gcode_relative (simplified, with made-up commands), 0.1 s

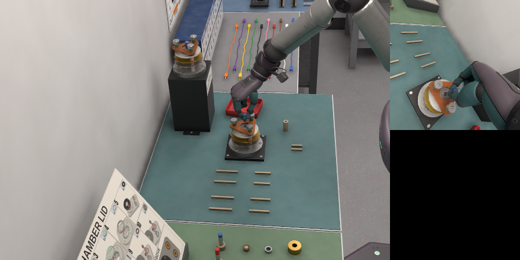R 571 -54 138, 2 1 -100, 83 56 2, 0, tips 17 39 123, 17 53 124, 7 45 63, -10 43 56, -22 42 51. Base. Camera 308 1378 1180, 23 -77 -60, -97 -23 -8

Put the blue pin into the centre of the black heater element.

G91 G1 X0.0 Y0.0 Z-0.7
